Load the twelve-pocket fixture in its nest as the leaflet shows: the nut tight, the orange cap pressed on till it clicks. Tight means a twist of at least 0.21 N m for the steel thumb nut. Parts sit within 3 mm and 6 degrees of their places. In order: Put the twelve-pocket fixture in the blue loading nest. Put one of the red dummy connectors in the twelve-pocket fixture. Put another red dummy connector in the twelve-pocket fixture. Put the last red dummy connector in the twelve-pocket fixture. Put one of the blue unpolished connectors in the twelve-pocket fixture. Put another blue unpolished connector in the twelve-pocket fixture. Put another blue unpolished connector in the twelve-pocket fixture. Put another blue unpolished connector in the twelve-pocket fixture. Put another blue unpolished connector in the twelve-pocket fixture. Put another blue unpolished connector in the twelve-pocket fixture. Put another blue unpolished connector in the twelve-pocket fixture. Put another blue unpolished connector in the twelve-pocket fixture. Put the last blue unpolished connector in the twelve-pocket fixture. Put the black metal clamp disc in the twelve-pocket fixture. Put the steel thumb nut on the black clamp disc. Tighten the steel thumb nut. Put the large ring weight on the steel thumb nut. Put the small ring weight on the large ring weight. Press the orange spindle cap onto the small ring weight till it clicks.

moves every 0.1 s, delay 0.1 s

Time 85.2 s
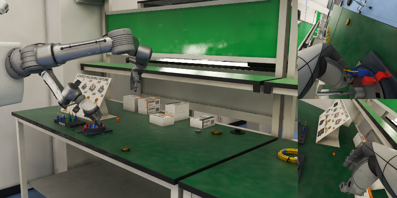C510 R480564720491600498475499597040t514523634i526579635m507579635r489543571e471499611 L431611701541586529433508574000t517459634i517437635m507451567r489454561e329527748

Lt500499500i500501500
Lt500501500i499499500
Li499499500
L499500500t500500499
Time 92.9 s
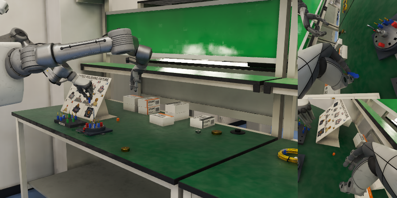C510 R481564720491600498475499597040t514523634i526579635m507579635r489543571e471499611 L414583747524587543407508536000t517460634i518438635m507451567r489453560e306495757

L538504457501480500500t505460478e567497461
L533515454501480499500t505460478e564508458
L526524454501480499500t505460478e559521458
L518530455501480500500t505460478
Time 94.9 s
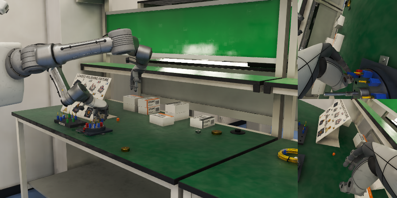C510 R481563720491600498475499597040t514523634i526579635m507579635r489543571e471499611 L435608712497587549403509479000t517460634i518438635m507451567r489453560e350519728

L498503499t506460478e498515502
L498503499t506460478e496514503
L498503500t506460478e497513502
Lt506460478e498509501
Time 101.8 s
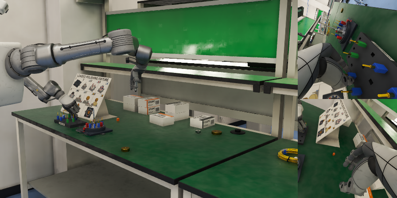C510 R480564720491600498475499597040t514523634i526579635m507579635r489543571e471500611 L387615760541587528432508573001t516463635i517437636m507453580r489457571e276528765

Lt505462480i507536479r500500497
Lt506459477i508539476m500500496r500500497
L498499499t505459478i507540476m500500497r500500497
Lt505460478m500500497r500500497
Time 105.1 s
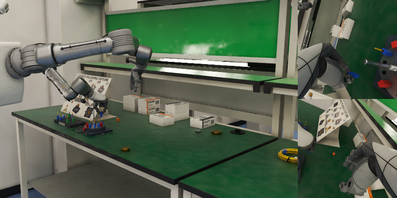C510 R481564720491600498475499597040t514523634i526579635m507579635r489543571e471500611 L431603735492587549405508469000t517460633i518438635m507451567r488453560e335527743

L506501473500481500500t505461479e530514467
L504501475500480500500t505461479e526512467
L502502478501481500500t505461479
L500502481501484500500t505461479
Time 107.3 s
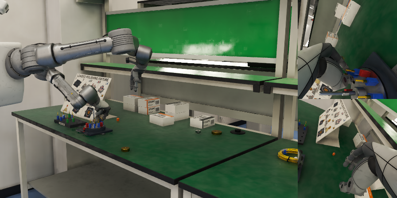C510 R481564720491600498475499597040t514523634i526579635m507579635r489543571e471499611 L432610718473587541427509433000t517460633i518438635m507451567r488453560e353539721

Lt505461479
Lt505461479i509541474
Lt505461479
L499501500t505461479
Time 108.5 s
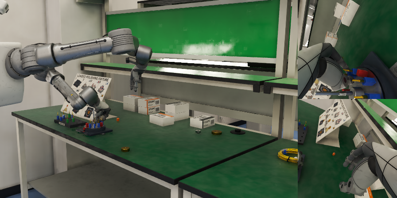C510 R481564720491600498475499597040t514523634i526579635m507579635r489543571e471499611 L432612717473587541427509433002t517462634i517436636m507451567r488453560e353540720

Lt500502500i500498500
Lt499506500i499494500m500501503r500501503
Lt499507500i499493500m500501505r501503507
Lt499504500i499497500m500501509r501503507
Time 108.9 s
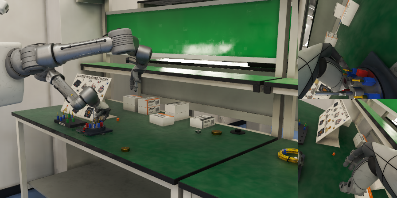C510 R481564720491600498475499597040t514523634i526579635m507579635r489543571e471499611 L432612717473587541427509433006t516465634i517433635m507452568r488453561e353540720

Lr500502507
Lt500500501m499499504
L498498499m499500502r500500503
L498495499m500500502
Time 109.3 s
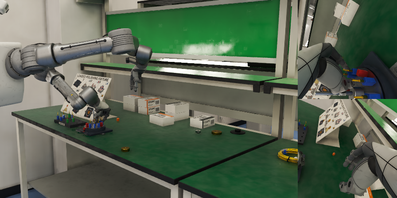C510 R481564720491600498475499597040t514523634i526579635m507579635r489543571e471499611 L432612717473587541427509433010t516468634i516430635m507453577r489457570e353540720

L499490499t500501501m500500502
L499484500t500501500m500500502e502490501
L499480501m500500502e501487503
L500479506e499487505
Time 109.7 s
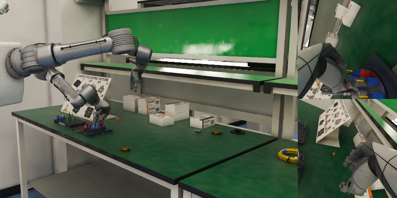C510 R481564720491600498475499597040t514523634i526579635m507579635r489543571e471499611 L432608717473587541426509433011t515469635i516430635m507453579r489456571e353537721

L501480512500501500500
L500483520500504500500
L498487527500509500500
L494490531500514500500
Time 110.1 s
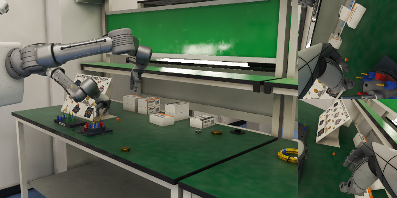C510 R481564720491600498475499597040t514523634i526579635m507579635r489543571e471499611 L433600722474587542425509435011t515469634i516430635m507453580r489456571e351532725

L489493533500517500500
L484496533500519500500e467487536
L480499533500519500500e464488535
L478500532500519500500e461489533
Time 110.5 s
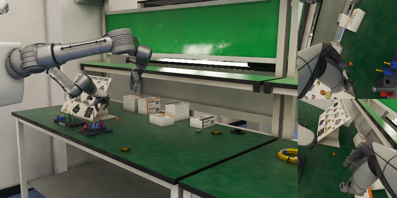C510 R480564720491600498475499597040t514523634i526579635m507579635r489543571e471499611 L430598736485587547412509454011t515469634i516430635m507453580r489456571e340526739

L477502530499519500500
L476503529499519500500
L474503528499519500500t500499500
L471504526499519500500e453498523
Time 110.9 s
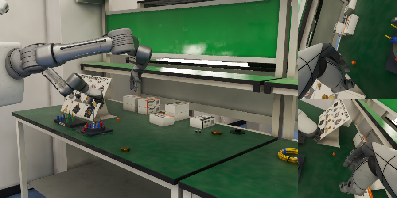C510 R480564720491600498475499597040t514523634i526579635m507579635r489543571e471499611 L423598747496587550403509477011t515469634i516430635m507453580r489456571e322522753

L469505525500520500500e453498520
L468505524500520500500e454498516
Re501500505 L467505522499519500500e455499514
L466506520499519500500e457502511
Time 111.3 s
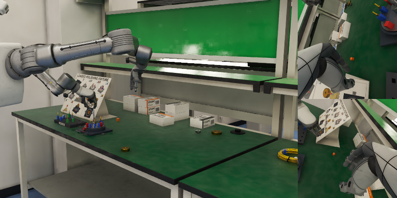C510 R481564720491600498475499597040t514523634i526579635m507579635r489543571e471499611 L411600759512587549401509509010t516468634i516430635m507453580r489456571e302521761

L465510517499519500500e457504508
L465507515500519500500
L464507512500519500500
L465509509499520500500
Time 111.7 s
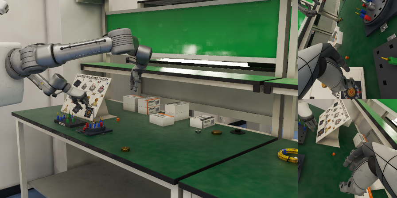C510 R481564720491600498475499597040t514523634i526579635m507579635r489543571e471499611 L398603767524586544407508535010t516468634i516430635m507453580r489456571e284521765

L468509506499520500500
L473509503499519500500
L478508500499518501500
L484509498500515501500
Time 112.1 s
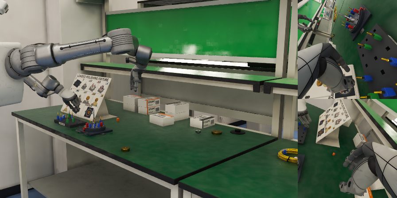C510 R480564720491600498475499597040t514523634i526579635m507579635r489543571e471499611 L385606769536586535421509560010t516468634i516430635m507453580r489456571e271522766

L489508498500512500500
L493506498
L497501499499502500500
hold
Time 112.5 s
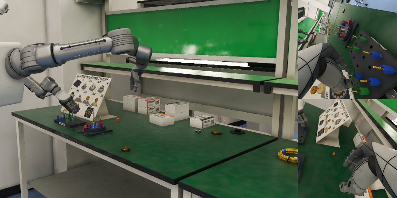C510 R480564720491600498475499597040t514523634i526579635m507579635r489543571e471499611 L381610768541586529432508573010t516468634i516430635m507453580r489456571e269524765

hold
hold
hold
L499505500
L499510500
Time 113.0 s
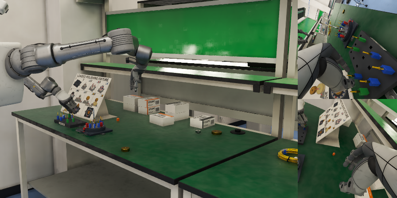C510 R480564720491600498475499597040t514523634i526579635m507579635r489543571e471499611 L381610768541587528432509573010t516468634i516430635m507453580r489456571e269523765

L499511499
L499509500501500500500
L499506500
L499504500
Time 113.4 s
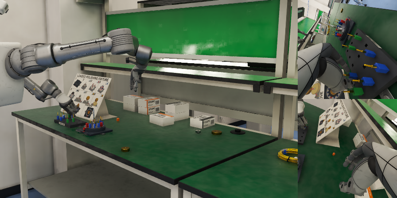C510 R480564720491600498475499597040t514523634i526579635m507579635r489543571e471499611 L381614768541587528432508573010t516468634i516430635m507453580r489456571e270527765

hold
L499500499
Lt500498500i500502500
Lt501495500i501505500
hold
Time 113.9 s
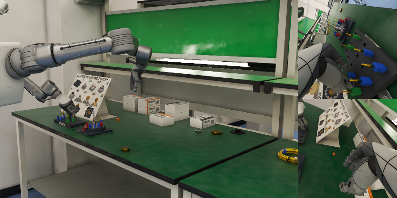C510 R480564720491600498475499597040t514523634i526579635m507579635r489543571e471499611 L381615768541587529432508573009t516467634i516430635m507453580r489456571e270528765

Lt501495500i501505500
Lt501496500i500505500
Lt500498500i500505500
Lt501492497i501508497
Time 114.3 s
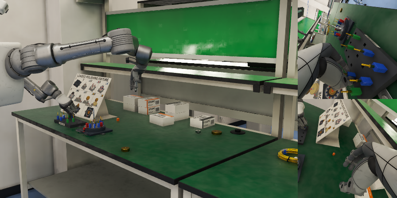C510 R480564720491600498475499597040t514523634i526579635m507579635r489543571e471499611 L381615768541587529432508573002t516463635i517436636m507453580r489456571e270528765

Lt502475489i504523489m500500497r500500497
Lt505461479i507536479
Lt505459477i508538477m500500496r500500497
Lt505459478m500500497r500500497
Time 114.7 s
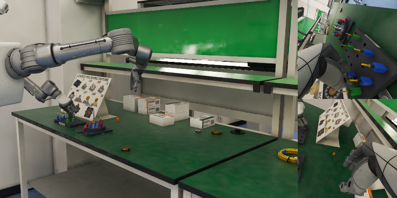C510 R480564720491600498475499597040t514523634i526579635m507579635r489543571e471499611 L381615768541587529432508573000t517461634i517438635m507453579r489456569e270528765

Lt505460478m500500497r500500497
Lt505460478m500500497r500500497
Lt505460478m500500497r500499497
Lt505460478m500500497r500499497
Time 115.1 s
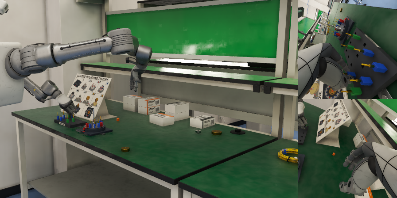C510 R480564720491600498475499597040t514523634i526579635m507579635r489543571e471499611 L381615768541587529432508573000t517460633i518438635m507453574r489456565e270528765

Lt505460478m500500497r500499497
Lt505460478m500500497r500499498
L499499498t505460478m500500497r500499498
Lt505460478m500499498r500499499
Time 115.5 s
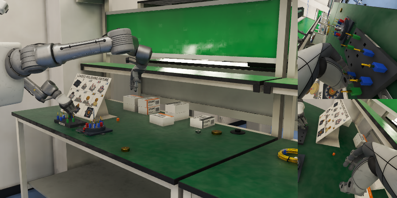C510 R480564720491600498475499597040t514523634i526579635m507579635r489543571e471499611 L381615768541587529432508573000t517460633i518438635m507452570r489455561e270528765

Lt505460478m500499498r500499499
Lt505460478
Lt505460478
Lt505460478
Lt505460478
L499496499t505460478
L499493499t505460478
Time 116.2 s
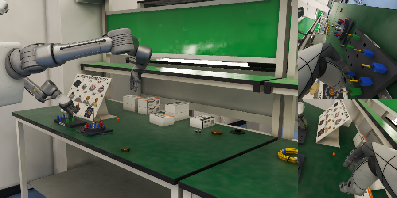C510 R480564720491600498475499597040t514523634i526579635m507579635r489543571e471499611 L381615768541586529432508573000t517460633i518438635m507451568r489454560e270528765

L499489499t505460478
L501487497t505460478
L505484493t505460478
L510484488500502500500t505461478i508539476
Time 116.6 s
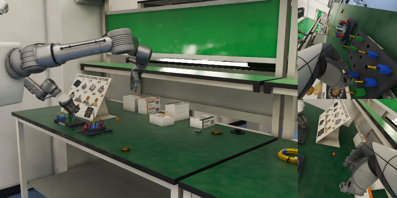C510 R480564720491600498475499597040t514523634i526579635m507579635r489543571e471499611 L381612767541586529432508573000t517460633i518438635m507451567r489454560e270525765

L516486484500507500500t505461478
L521488480500513500500t505461478
L525489475499517500500t505461478
L527490472499519500500t504461479
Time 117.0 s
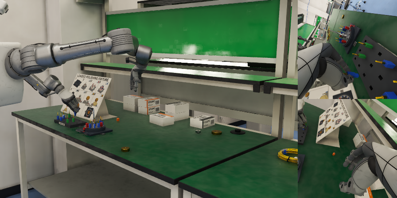C510 R480564720491600498475499597040t514523634i526579635m507579635r489543571e471499611 L388606760544586524440508580000t517460633i518438635m507451567r489454560e277520766

L527490472500520500500t504461479
L527491472500520500500t504461479
L527492471500520500500t504461479
L528493470500520500500t504461479
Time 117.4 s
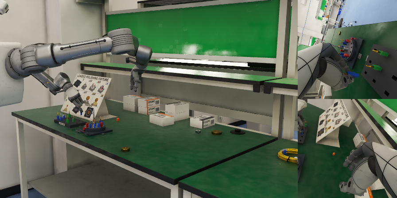C510 R481564720491600498475499597040t514523634i526579635m507579635r489543571e471499611 L398603750548587512462508592000t517460633i518438635m507451567r489454560e293517764

L529494470500520500500t504461479
L530495471500520500500t504461479
L531497473500519500500t504461479
L529499474500519500500t504461479
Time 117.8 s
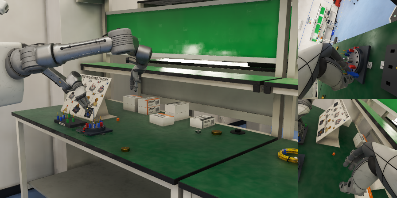C510 R481564720491600498475499597040t514523634i526579635m507579635r489543571e471499611 L411600736550587498490508599000t517460633i518438635m507451567r489454560e312518758

L526502476500519500500t504461479
L522504479500518500500t504461479
L518507482500515500500t504461479
L512509486501509499500t504461479
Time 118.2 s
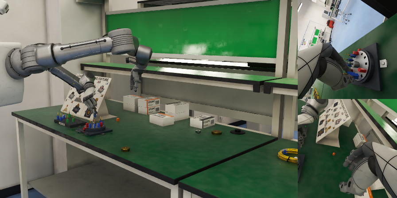C510 R481564720491600498475499597040t514523634i526579635m507579635r489543571e471499611 L424601724546587482522509597000t517460633i518438635m507451567r489454560e332524746

L505511490501504499500t504461479
L500509495t504461479
L498505498t504461479
Lt504461479
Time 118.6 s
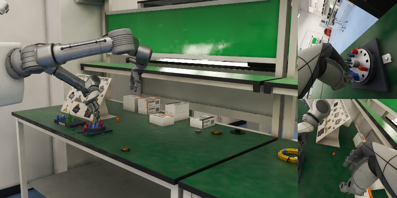C510 R480564720491600498475499597040t514523634i526579635m507579635r489543571e471499611 L428605720545587478531508595000t517460633i518438635m507451567r489454560e338530740

Lt504461479
Lt504461479
Lt504461479
Lt504461479
L497498500t504461479
Lt504461479
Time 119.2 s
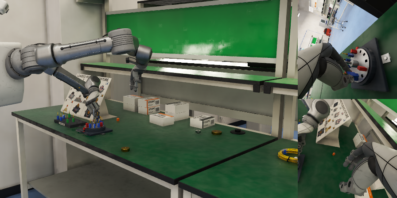C510 R481564720491600498475499597040t514523634i526579635m507579635r489543571e471499611 L428606720545587478531508595000t517460633i518438635m507451567r489454560e338531740

Lt504461479
Lt504461479
Lt504461479
L499500500t504461479
L499504500499500502500t504461479
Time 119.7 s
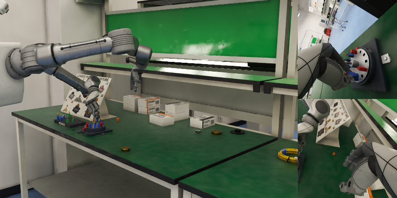C510 R481564720491600498475499597040t514523634i526579635m507579635r489543571e471499611 L428606720545587478531508595000t517460633i518438635m507451567r489454560e338530740

L499507500498501503500t504461479
L499506499t504461479
L498504499t504461479
L497504499t504461479
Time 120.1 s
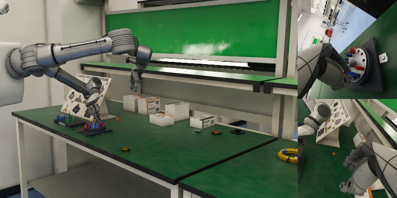C510 R481564720491600498475499597040t514523634i526579635m507579635r489543571e471499611 L428608720542587476531511594000t517460633i518438635m507451567r489454560e340535737

L497504499t504461479
L498503499t503461479
L498502499t503461479
L498501499t503461479
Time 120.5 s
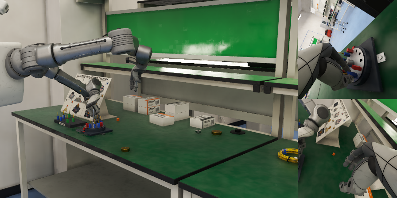C510 R480564720491600498475499597040t514523634i526579635m507579635r489543571e471499611 L428611720542587476531511594000t517460633i518438635m507451567r489454560e340536737

Lt503461479
Lt503461479
Lt503461479
Lt503461479
L498500499t503461479
L498502499t503461479
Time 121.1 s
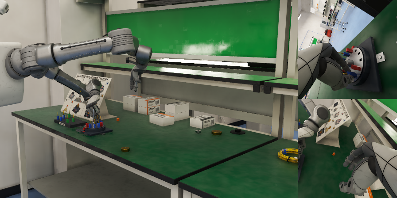C510 R480564720491600498475499597040t514523634i526579635m507579635r489543571e471499611 L428611720542587476531511594000t517460633i518438635m507451567r489454560e340537736

L497502499t503461479
L498501499t502470486i506531483
L498500499t501489497i502511496
Lt500501500i500499500
